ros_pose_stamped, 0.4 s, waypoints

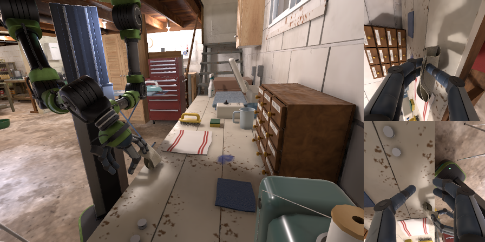R 629 -32 982, -15 5 -99, -70 -71 7, 34, tips 0 -26 146, 12 25 147, -12 25 147. L 451 95 922, 63 62 -47, -33 -34 -88, 0, tips 0 11 146, 12 -7 147, -12 -7 148. Camera 1137 -127 1278, -81 49 -31, 53 85 -5
right_pose: {position: {x: 0.6292, y: -0.0323, z: 0.9816}, orientation: {x: 0.921, y: -0.382, z: -0.077, w: 0.005}}
right_gripper: {position: 0.0340}
right_thumb: {thumb_x: 0.0000, thumb_y: -0.0262, thumb_z: 0.1456}
right_index: {index_x: 0.0115, index_y: 0.0250, index_z: 0.1468}
right_middle: {middle_x: -0.0115, middle_y: 0.0250, middle_z: 0.1466}
left_pose: {position: {x: 0.4506, y: 0.0952, z: 0.9218}, orientation: {x: -0.793, y: 0.328, z: -0.199, w: 0.474}}
left_gripper: {position: 0.0003}
left_thumb: {thumb_x: 0.0000, thumb_y: 0.0106, thumb_z: 0.1458}
left_index: {index_x: 0.0115, index_y: -0.0066, index_z: 0.1474}
left_middle: {middle_x: -0.0115, middle_y: -0.0070, middle_z: 0.1478}

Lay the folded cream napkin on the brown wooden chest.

right_pose: {position: {x: 0.6294, y: -0.0320, z: 0.9815}, orientation: {x: 0.921, y: -0.382, z: -0.077, w: 0.005}}
right_gripper: {position: 0.0343}
right_thumb: {thumb_x: 0.0000, thumb_y: -0.0262, thumb_z: 0.1455}
right_index: {index_x: 0.0115, index_y: 0.0255, index_z: 0.1468}
right_middle: {middle_x: -0.0115, middle_y: 0.0252, middle_z: 0.1466}
left_pose: {position: {x: 0.5342, y: 0.2169, z: 1.0282}, orientation: {x: -0.788, y: 0.325, z: -0.199, w: 0.484}}
left_gripper: {position: 0.0000}
left_thumb: {thumb_x: 0.0000, thumb_y: -0.0016, thumb_z: 0.1404}
left_index: {index_x: 0.0115, index_y: 0.0039, index_z: 0.1428}
left_middle: {middle_x: -0.0115, middle_y: 0.0040, middle_z: 0.1430}
